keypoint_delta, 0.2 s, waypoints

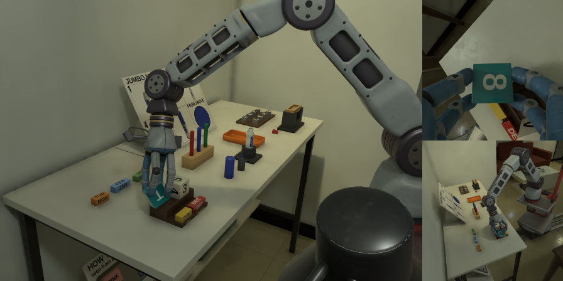R -110 443 774, -2 90 -43, -38 39 84, 40, tips 18 -28 146, 18 28 146, -18 28 146, -18 -28 146. Base. Camera 536, 2 37 93, 100 -5 0

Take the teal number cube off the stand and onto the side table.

R487501493503504509529496486t500508498i500487497m500487497r500514496 B500500500
